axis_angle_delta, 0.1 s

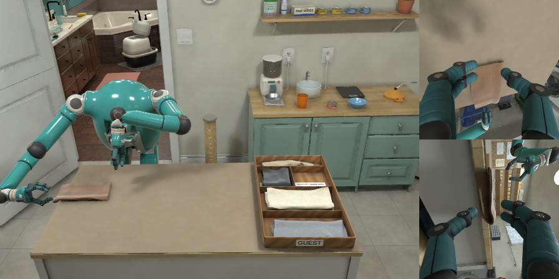R 567 -273 797, 3 100 5, 0 -5 100, 39, tips 0 -28 146, 12 28 147, -12 27 147. L 536 73 934, 30 -8 -95, 95 -4 30, 39, tips 0 28 146, 12 -27 147, -12 -27 147. Base. Camera 2015 549 1878, -87 -3 -48, -2 100 -3

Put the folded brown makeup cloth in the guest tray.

right position: 0.0 0.9 -0.1; rotation: -0.02 -1.00 0.08 0.4; gripper: 4.4; thumb: 0.0 -0.2 0.0; index: 0.0 0.3 0.0; middle: 0.0 0.2 0.0
left position: 0.0 0.0 0.0; gripper: 3.9; thumb: 0.0 -0.1 0.0; index: 0.0 0.1 0.0; middle: 0.0 0.0 0.0
base: 0.0 0.0 0.0
